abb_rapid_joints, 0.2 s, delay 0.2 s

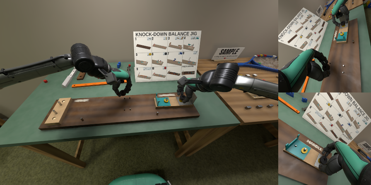R joints 80 81 -77 134 -128 69 -118, 449 -252 73, 0 -1 -100, 100 -4 0, 36, tips 15 21 124, 24 72 125, 7 72 125, -10 40 66, -22 40 59. L joints 92 47 -83 116 75 -60 21, 471 34 107, 0 0 -100, -64 77 1, 23, tips 16 -27 125, 24 -64 125, 7 -66 126, -10 -41 61, -21 -40 56. Torso joints 232. Base. Head -5 38. Camera 145 -8 435, 69 -7 -72, -9 -100 1
T_ROB_R: MoveAbsJ [79.6,80.8,-77.3,133.7,-127.7,68.5,-118.4], vmax, fine, tool0;
T_ROB_R: g_MoveTo 35.8;
T_ROB_R: Set_thumb [15.0,21.3,124.1];
T_ROB_R: Set_index [24.0,72.0,125.0];
T_ROB_R: Set_middle [6.5,72.1,125.3];
T_ROB_R: Set_ring [-10.1,40.3,65.6];
T_ROB_R: Set_little [-21.9,39.9,58.6];
T_ROB_L: MoveAbsJ [91.9,47.3,-82.9,116.0,74.9,-59.6,21.4], vmax, fine, tool0;
T_ROB_L: g_MoveTo 23.2;
T_ROB_L: Set_thumb [15.6,-27.0,124.5];
T_ROB_L: Set_index [24.0,-64.2,125.5];
T_ROB_L: Set_middle [6.7,-66.3,125.8];
T_ROB_L: Set_ring [-9.9,-41.4,61.4];
T_ROB_L: Set_little [-21.4,-39.6,55.7];
Set_torso [232.5];
Set_base [0.0,0.0,0.0];
Set_head [-5.1,37.9];

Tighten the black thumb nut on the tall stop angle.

T_ROB_R: MoveAbsJ [78.6,85.7,-75.9,127.4,-104.6,50.8,-162.7], vmax, fine, tool0;
T_ROB_R: g_MoveTo 35.7;
T_ROB_R: Set_thumb [15.2,21.7,124.1];
T_ROB_R: Set_index [24.0,71.7,125.1];
T_ROB_R: Set_middle [6.5,72.7,125.3];
T_ROB_R: Set_ring [-10.2,39.8,65.9];
T_ROB_R: Set_little [-20.9,38.9,59.5];
T_ROB_L: g_MoveTo 8.0;
T_ROB_L: Set_thumb [15.6,-31.2,123.6];
T_ROB_L: Set_index [23.7,-63.0,125.2];
T_ROB_L: Set_middle [6.6,-63.4,124.8];
T_ROB_L: Set_ring [-10.0,-41.5,60.8];
T_ROB_L: Set_little [-21.2,-39.5,55.8];
